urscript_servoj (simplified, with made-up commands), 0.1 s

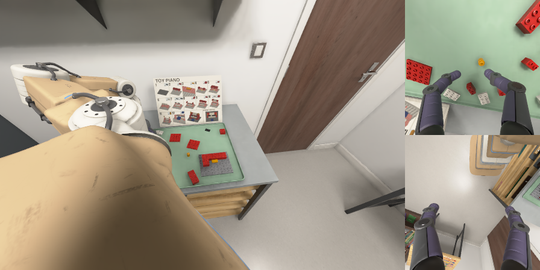R joints 150 27 -104 113 -83 54 83, 282 -200 420, 0 0 -100, 0 100 0, 126, tips 0 -74 146, 0 74 147. L joints 86 120 -110 99 -66 -1 61, 62 635 67, 0 -1 -100, -99 14 -1, 45, tips 0 31 146, 0 -30 146. Torso joints 561. Base. Head 58 46. Camera 58 70 612, 37 59 -72, 84 -54 0
right: servoj([2.6237, 0.4654, -1.8120, 1.9746, -1.4520, 0.9472, 1.4508])
right: rq_move(0)
right: set_thumb([0.000, -0.074, 0.146])
right: set_index([0.000, 0.074, 0.147])
left: servoj([1.5001, 2.0925, -1.9182, 1.7355, -1.1484, -0.0214, 1.0637])
left: rq_move(164)
left: set_thumb([0.000, 0.031, 0.146])
left: set_index([0.000, -0.030, 0.146])
set_torso([0.561])
set_base([0.000, 0.000, 0.0000])
set_head([1.0062, 0.7999])

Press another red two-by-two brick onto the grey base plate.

right: servoj([2.6250, 0.4639, -1.8133, 1.9722, -1.4535, 0.9483, 1.4478])
left: servoj([1.4905, 2.0972, -1.9520, 1.5234, -1.1124, 0.0639, 0.9109])
left: rq_move(163)
left: set_thumb([0.000, 0.032, 0.145])
left: set_index([0.000, -0.031, 0.146])
set_base([0.000, 0.000, 0.0003])
